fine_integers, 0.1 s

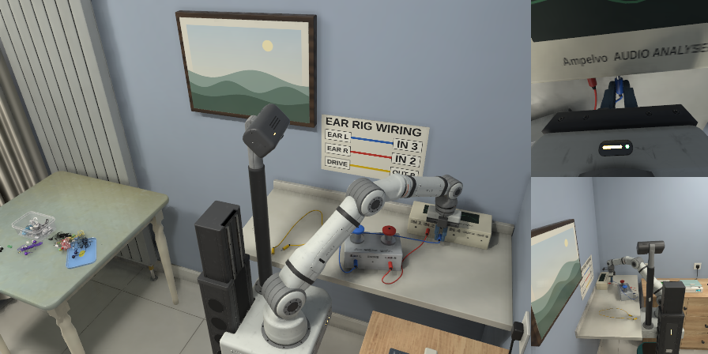R 485 505 45, 0 0 -100, 100 -2 0, 13. Base. Camera 467 -901 1144, -37 76 -53, 91 40 -6
48508,50456,4504,22432,21963,11,1276,0,0,0

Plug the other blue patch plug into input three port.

48471,50993,4377,22391,22006,-25,0,24,1,-1
